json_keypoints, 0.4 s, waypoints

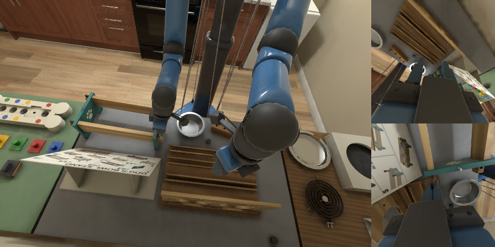R 581 -135 192, 1 -10 -99, -99 -13 0, 6. L 733 115 397, -3 -2 -100, 66 -75 -1, 46. Base. Camera 902 14 833, -51 -7 -86, -27 96 8
{"right": {"points": [579.7, -122.5, 311.8, 594.2, -133.1, 192.4, 568.5, -136.4, 192.4]}, "left": {"points": [736.7, 117.4, 516.7, 755.0, 90.5, 396.6, 711.2, 140.4, 397.1]}, "base": [0.0, 0.0, 0.000]}

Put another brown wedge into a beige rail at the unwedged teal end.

{"right": {"points": [580.8, -123.8, 298.0, 592.7, -134.7, 178.7, 572.5, -137.3, 178.6]}, "left": {"points": [736.6, 117.3, 516.8, 754.9, 90.4, 396.6, 711.1, 140.3, 397.1]}, "base": [0.0, 0.2, 0.000]}
